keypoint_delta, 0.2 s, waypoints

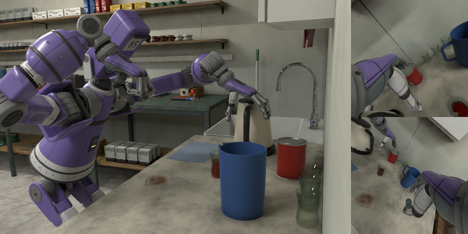R -116 131 867, 0 100 1, 98 0 -17, 11, tips 17 28 106, 17 66 108, 6 43 74, -10 40 66. L 230 222 1047, 12 99 -7, -86 14 49, 96, tips 15 17 120, 21 -111 121, 4 -111 123, -13 -112 119. Camera 415, -1 20 98, 100 4 0

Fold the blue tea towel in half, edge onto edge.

R500500500497501502505501500t500500500i501500500m500500498r500500500 L500500500520497488480504511t500496502i495505502m503568454r502571457
